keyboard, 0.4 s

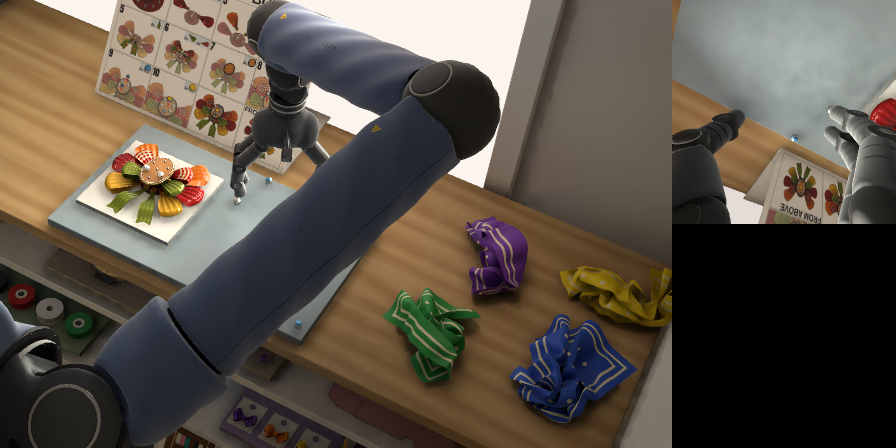R 15 1350 1348, -1 100 0, -100 -1 0, 111, tips 0 -64 178, 15 70 178, -15 68 178. Camera 1416, 6 73 68, 100 -8 0

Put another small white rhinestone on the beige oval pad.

> a4 f6 s1 q4 l1 z9 thumb 0 -1 0
